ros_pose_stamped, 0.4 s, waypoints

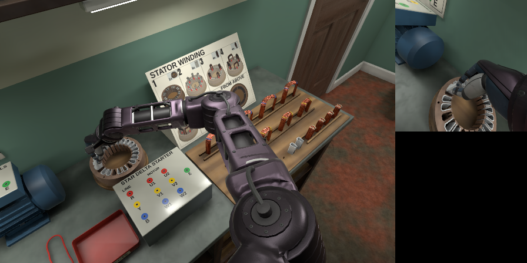R 587 -266 111, 6 25 -97, 98 -18 2, 2, tips 14 29 105, 14 48 106, 5 38 56, -9 34 50, -18 34 45. Base. Camera 106 -46 674, 32 -59 -74, -90 -44 -4
pose: {position: {x: 0.5869, y: -0.2661, z: 0.1113}, orientation: {x: -0.760, y: -0.636, z: -0.106, w: 0.078}}
gripper: {position: 0.0017}
thumb: {thumb_x: 0.0140, thumb_y: 0.0285, thumb_z: 0.1047}
index: {index_x: 0.0141, index_y: 0.0481, index_z: 0.1060}
middle: {middle_x: 0.0052, middle_y: 0.0375, middle_z: 0.0556}
ring: {ring_x: -0.0087, ring_y: 0.0344, ring_z: 0.0499}
little: {little_x: -0.0180, little_y: 0.0338, little_z: 0.0452}
base: {forward: 0.0000, left: 0.0000, turn_left: 0.000}

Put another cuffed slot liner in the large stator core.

pose: {position: {x: 0.5850, y: -0.2667, z: 0.1113}, orientation: {x: -0.760, y: -0.636, z: -0.106, w: 0.077}}
gripper: {position: 0.0000}
thumb: {thumb_x: 0.0143, thumb_y: 0.0367, thumb_z: 0.1021}
index: {index_x: 0.0152, index_y: 0.0394, index_z: 0.1032}
ring: {ring_x: -0.0080, ring_y: 0.0337, ring_z: 0.0505}
little: {little_x: -0.0176, little_y: 0.0338, little_z: 0.0451}
base: {forward: 0.0002, left: 0.0004, turn_left: 0.000}
